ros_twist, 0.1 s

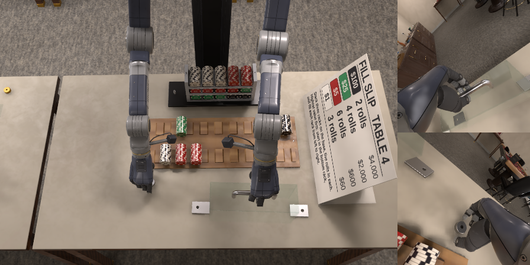R 634 -216 16, 0 0 -100, 100 0 0, 27, tips 15 18 124, 15 76 125, 6 43 75, -10 40 66, -21 39 59. L 725 122 190, 0 0 -100, -100 2 0, 7, tips 15 -36 124, 26 -58 126, 5 -58 125, -9 -40 60, -21 -39 54. Base. Camera 1061 -5 1303, -43 -3 -90, -1 100 -3

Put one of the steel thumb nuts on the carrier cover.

right_twist: {linear: {x: 0.000, y: 0.000, z: 0.000}, angular: {x: 0.00, y: 0.00, z: 0.00}}
right_gripper: {position: 0.027}
right_thumb: {thumb_x: 0.000, thumb_y: 0.000, thumb_z: 0.000}
right_index: {index_x: 0.000, index_y: 0.000, index_z: 0.000}
right_middle: {middle_x: 0.000, middle_y: 0.000, middle_z: 0.000}
right_ring: {ring_x: 0.000, ring_y: 0.000, ring_z: 0.000}
right_little: {little_x: 0.000, little_y: 0.000, little_z: 0.000}
left_twist: {linear: {x: 0.003, y: 0.002, z: 0.005}, angular: {x: 0.00, y: 0.00, z: 0.00}}
left_gripper: {position: 0.000}
left_thumb: {thumb_x: 0.010, thumb_y: -0.008, thumb_z: -0.002}
left_index: {index_x: 0.000, index_y: 0.000, index_z: 0.000}
left_middle: {middle_x: 0.000, middle_y: 0.000, middle_z: 0.000}
left_ring: {ring_x: -0.009, ring_y: -0.009, ring_z: -0.010}
left_little: {little_x: -0.003, little_y: -0.009, little_z: -0.016}
cmd_vel: {linear: {x: 0.000, y: 0.000}, angular: {z: 0.00}}
